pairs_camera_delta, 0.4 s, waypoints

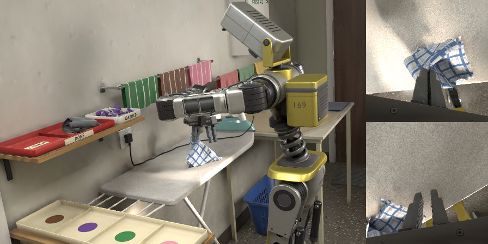R 144 87 2000, 18 98 6, 87 -19 46, 15. L 53 73 1805, -8 94 32, 79 -14 59, 2. Base. Camera 1513, -10 -97 -24

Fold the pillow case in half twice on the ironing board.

R: position x=+6 y=+5 z=-14 rotation rx=+0.8 ry=+8.8 rz=+2.4 | L: position x=-6 y=+1 z=-15 rotation rx=-1.9 ry=-14.5 rz=-7.9 grip=-2 | base forward=+0 left=+0 turn_left=+0.0
